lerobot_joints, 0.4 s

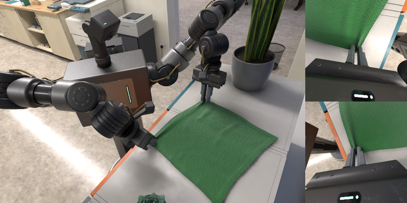R joints 129 -2 -106 81 -39 55 -100, 441 132 1158, -27 43 -86, 84 54 0, 8. L joints 12 130 24 138 -64 51 108, 291 370 1156, 9 -11 -99, -78 -63 0, 10. Torso joints 675. Camera 883 126 1692, -76 5 -64, 16 98 -11
{"right_j1.pos": 128.9, "right_j2.pos": -1.6, "right_j3.pos": -105.8, "right_j4.pos": 81.3, "right_j5.pos": -38.5, "right_j6.pos": 55.0, "right_j7.pos": -100.1, "right_grip.pos": 7, "left_j1.pos": 11.6, "left_j2.pos": 130.1, "left_j3.pos": 24.4, "left_j4.pos": 137.7, "left_j5.pos": -64.4, "left_j6.pos": 50.5, "left_j7.pos": 107.7, "left_grip.pos": 9, "t1.pos": 674.9}

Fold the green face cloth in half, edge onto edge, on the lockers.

{"right_j1.pos": 128.5, "right_j2.pos": -2.4, "right_j3.pos": -106.3, "right_j4.pos": 80.2, "right_j5.pos": -38.4, "right_j6.pos": 55.1, "right_j7.pos": -100.3, "right_grip.pos": 5, "left_j1.pos": 11.0, "left_j2.pos": 130.1, "left_j3.pos": 24.0, "left_j4.pos": 137.3, "left_j5.pos": -64.6, "left_j6.pos": 49.7, "left_j7.pos": 107.0, "left_grip.pos": 4, "t1.pos": 674.4}
